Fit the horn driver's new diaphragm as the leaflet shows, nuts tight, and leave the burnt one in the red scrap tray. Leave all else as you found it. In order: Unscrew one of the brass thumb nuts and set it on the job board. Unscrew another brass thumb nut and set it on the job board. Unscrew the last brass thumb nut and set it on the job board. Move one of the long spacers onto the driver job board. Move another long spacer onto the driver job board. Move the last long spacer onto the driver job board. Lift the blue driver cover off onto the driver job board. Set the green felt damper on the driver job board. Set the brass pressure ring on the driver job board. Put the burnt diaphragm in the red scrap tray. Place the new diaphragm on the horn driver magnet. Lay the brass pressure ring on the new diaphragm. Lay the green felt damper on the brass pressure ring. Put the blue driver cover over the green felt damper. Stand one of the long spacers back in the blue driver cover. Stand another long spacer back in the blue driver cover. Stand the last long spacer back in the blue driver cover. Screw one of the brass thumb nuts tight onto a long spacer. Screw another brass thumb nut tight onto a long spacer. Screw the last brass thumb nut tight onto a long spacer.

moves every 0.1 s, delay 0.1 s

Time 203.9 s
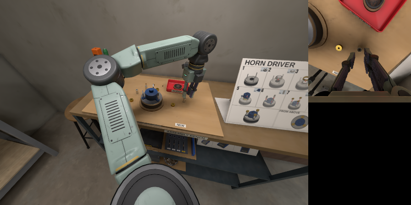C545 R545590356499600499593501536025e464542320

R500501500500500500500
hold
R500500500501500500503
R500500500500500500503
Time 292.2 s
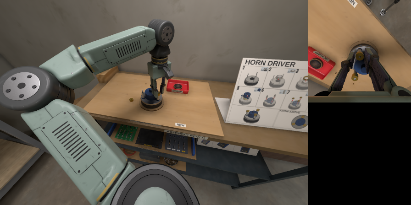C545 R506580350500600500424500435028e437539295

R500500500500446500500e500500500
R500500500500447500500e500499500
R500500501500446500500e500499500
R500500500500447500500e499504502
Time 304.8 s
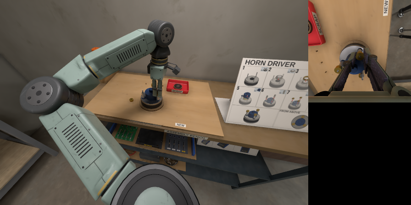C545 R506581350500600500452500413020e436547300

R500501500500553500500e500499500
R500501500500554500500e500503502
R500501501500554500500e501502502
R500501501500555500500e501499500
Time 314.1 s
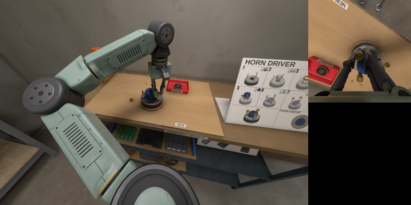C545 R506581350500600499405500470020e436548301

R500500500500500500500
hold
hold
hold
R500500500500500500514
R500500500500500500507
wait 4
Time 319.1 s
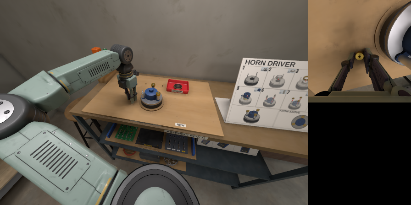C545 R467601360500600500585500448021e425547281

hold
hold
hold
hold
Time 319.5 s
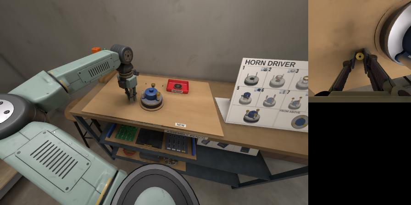C545 R467601360500600500585500448020e425547281

hold
R500490500500495500500
R500480499500487500500e504491499
R501475499500475500500e502496501
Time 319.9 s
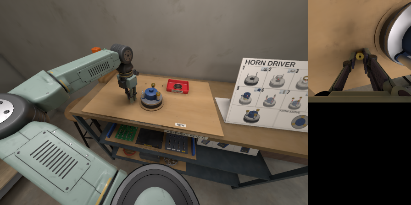C545 R467598360500600500588500453020e426544281

R501477499500465500500e503493500
R502479499500460500500e505489500
R503479499500459500500e504493501
R505480499500459500500e506490501
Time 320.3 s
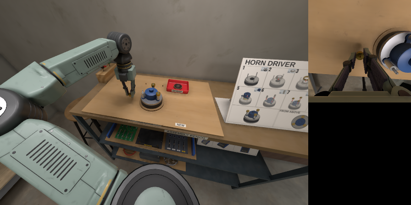C545 R468588360500600500600500505020e427541281

R506481499500459500500e505493502
R508480498500459500500e506491502
R510481497500458500500e505495504
R513483496500459500500e505493503
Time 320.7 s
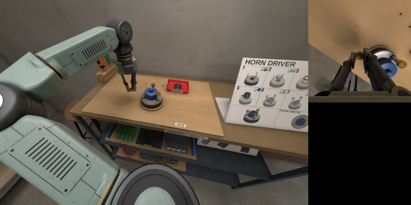C545 R471579359500600500578500563020e429538282

R515486495500460500500e505495505
R517489494500459500500e506493503
R518494494499459500500e504498505
R521497493499460500500e504497505
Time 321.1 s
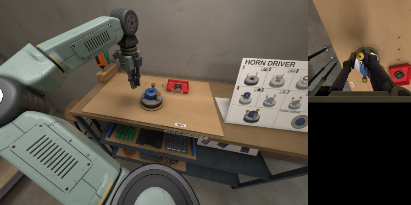C545 R478573357499600500527500596020e431535283

R522501493500464500500e503502507
R516505495500478500500e500505506
R508508497500491499500
R504506498
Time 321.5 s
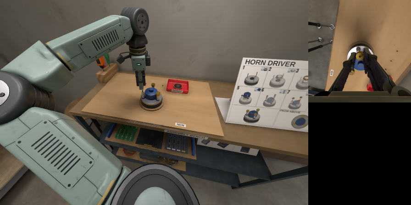C545 R486575354499600500484500599020e432536286

hold
R500500500500500500500
hold
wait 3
R500500500500496500500
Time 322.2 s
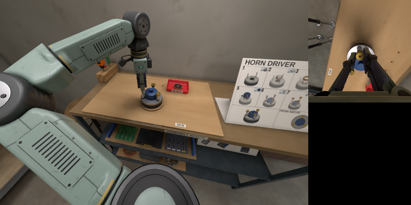C545 R486576354500600500483500599020e432537285

R500500498500488500500
R500501498500487500500
R500503498
R500505499
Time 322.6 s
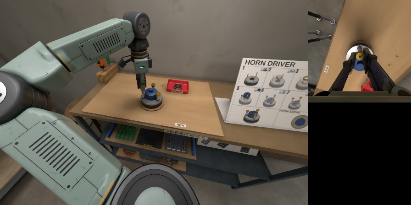C545 R486576354500600500471500596020e432535284

R500505500
R500505500
R500505500
R500505500
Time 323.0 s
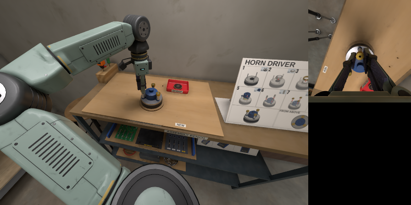C545 R486578353500600500470500595020e431536284

R500504500
R500503500
hold
hold
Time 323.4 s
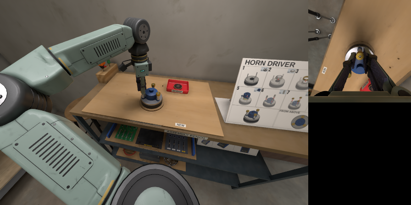C545 R486580353500600500470500595020e431536284

R500502500500512500500
R500502500500527500500
R500502500500541500500
R500503500500550500500e494525512
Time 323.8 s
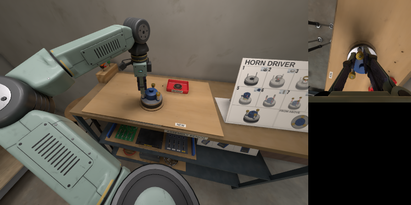C545 R486580353500600500505500600020e430540286

R500503500500554500500
R501503500500556500500e497515507
R501503500500555500500e498507502
R501503500500556500500e499501499
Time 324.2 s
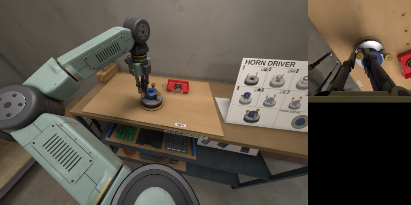C545 R486579354500600500576500565020e429547290

R500503500500556500500e499504501
R500503500500555500500e499501499
R500503500499555500500e499504501
R501503499499554500500e500500500
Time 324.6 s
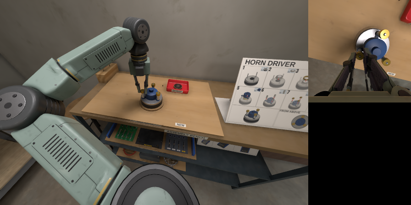C545 R486579354500600501600500499020e429547289

R501503499500556500500e499502500
R501503499500556500500e499500499
R500503499499555500500e500502501
R500503499499556500500e500501501
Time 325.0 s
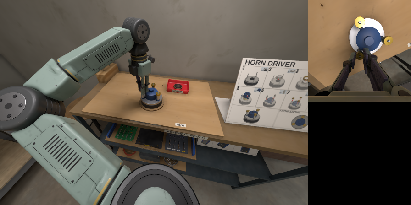C545 R486579354501600501559500420020e429547289

R500503499499556501500e500498499
R500503499500555501500e500500500
R500503499499556501500e500501500
R500503499499556500500e500503502
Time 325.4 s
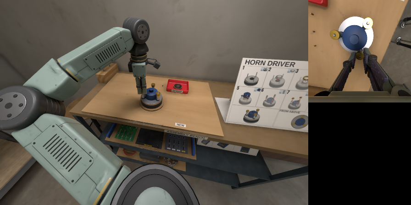C545 R486579354500600500481501402020e429547290

R500503499499556500500e500499499
R499503499500556501500e499502500
R499503499500555501500e499500499
R499503500499555501500e499504502
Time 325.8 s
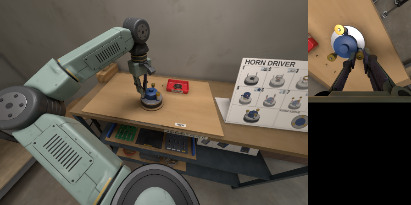C545 R486580354500600501414501448020e429547290

R499503500499555501500e500501500
R499503500499553501500e500502501
R498503500500544500500
R498504500500533500515
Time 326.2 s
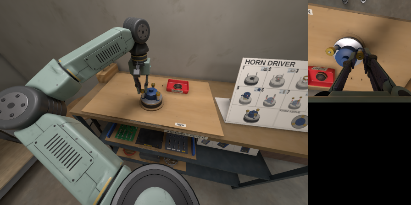C545 R486580354501600500402501521020e428549291

R499504500500518501507
R499502500500507501500
hold
R500499500500498500500
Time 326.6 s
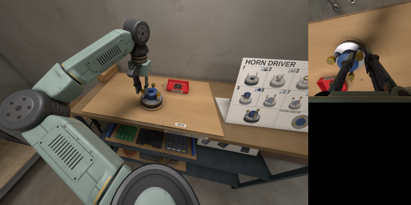C545 R486580354500600500407500537027e428551292

R500500501500487500500
R500500500500474500500
R500500500500461500500
R500499500500452500500e503479489
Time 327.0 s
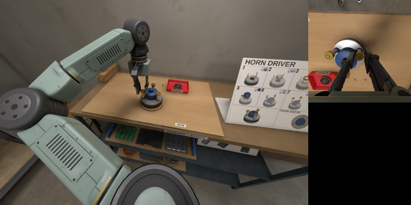C545 R486580354500600500400500501027e429547290

R500499500500448500500
R500499500500446500500
R500500500500446499500e502487492
R500500500500446499500e501493495
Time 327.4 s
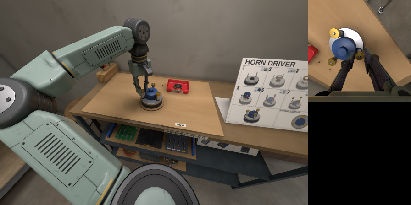C545 R486580354500600500430500429027e430539285

R500500500500446500500e499501499
R500500500500446500500e500501500
R500500500500447500500e499501500
R500499500500447500500e499502501
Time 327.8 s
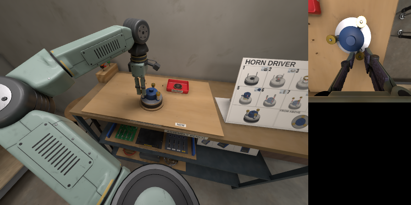C545 R486580354500600500494500400027e431538285

R500500500500447500500e500499499
R500500500500446500500e500501500
R500500500500445500500e500500500
R500500500500446500500e500501501
